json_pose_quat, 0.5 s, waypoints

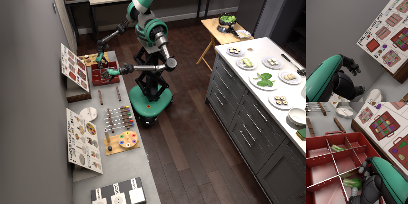R 462 -37 64, -25 24 -94, 86 51 -10, 25, tips 16 20 107, 16 75 107, 6 44 68, -10 42 60, -21 40 55. L 541 348 233, 67 0 -74, -70 34 -63, 31, tips 15 -24 124, 23 -70 125, 6 -70 125, -10 -40 66, -22 -38 59. Base. Camera 768 1719 1435, -29 -61 -74, -90 43 0
{"right": {"position": [0.462, -0.037, 0.064], "rotation": [0.172, -0.495, -0.851, -0.043], "gripper": 0.025, "thumb": [0.016, 0.020, 0.107], "index": [0.016, 0.075, 0.107], "middle": [0.006, 0.044, 0.068], "ring": [-0.010, 0.042, 0.060], "little": [-0.021, 0.040, 0.055]}, "left": {"position": [0.541, 0.348, 0.233], "rotation": [0.295, -0.536, 0.764, -0.204], "gripper": 0.031, "thumb": [0.015, -0.024, 0.124], "index": [0.023, -0.070, 0.125], "middle": [0.006, -0.070, 0.125], "ring": [-0.010, -0.040, 0.066], "little": [-0.022, -0.038, 0.059]}, "base": [0.000, 0.000, 0.000]}

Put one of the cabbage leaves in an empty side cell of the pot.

{"right": {"position": [0.472, -0.063, 0.124], "rotation": [0.123, -0.454, -0.882, -0.035], "gripper": 0.024, "thumb": [0.017, 0.020, 0.107], "index": [0.016, 0.074, 0.107], "middle": [0.006, 0.044, 0.074], "ring": [-0.010, 0.040, 0.064], "little": [-0.021, 0.039, 0.058]}, "left": {"position": [0.541, 0.348, 0.234], "middle": [0.006, -0.069, 0.125], "little": [-0.021, -0.038, 0.059]}}
